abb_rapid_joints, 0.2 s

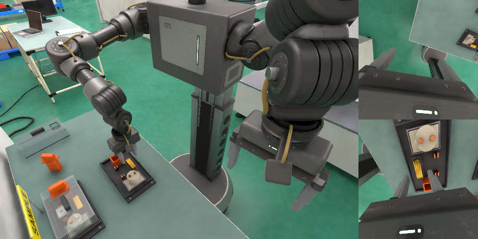R joints 85 2 -111 99 -70 -8 -79, 429 -27 78, 0 0 -100, 100 -7 0, 48. L joints -17 138 14 114 -60 36 138, 422 456 406, 0 0 -100, 0 -100 0, 110. Torso joints 806. Base. Camera 662 484 719, -55 -52 -65, -68 74 -2
T_ROB_R: MoveAbsJ [84.9,2.1,-110.8,99.4,-70.1,-8.5,-79.0], vmax, fine, tool0;
T_ROB_R: g_MoveTo 48.0;
T_ROB_L: MoveAbsJ [-17.5,137.5,14.3,114.0,-59.8,36.2,137.8], vmax, fine, tool0;
T_ROB_L: g_MoveTo 110.0;
Set_torso [805.6];
Set_base [0.0,0.0,0.0];

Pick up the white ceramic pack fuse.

T_ROB_R: MoveAbsJ [86.1,4.4,-111.2,104.6,-70.1,-9.1,-82.9], vmax, fine, tool0;
T_ROB_L: MoveAbsJ [-17.4,137.6,14.4,114.0,-59.8,36.2,137.8], vmax, fine, tool0;
